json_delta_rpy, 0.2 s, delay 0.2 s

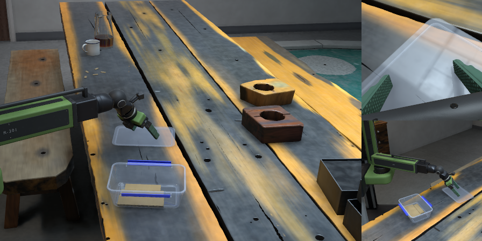R 753 -242 25, 64 -6 -77, -9 -100 0, 110. Camera -810 -1292 969, 79 44 -43, 51 -86 4

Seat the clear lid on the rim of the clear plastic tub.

{"arm": {"position": {"x": -5.5, "y": 25.3, "z": -0.1}, "rotation": {"roll": -0.3, "pitch": -0.2, "yaw": 6.4}}}
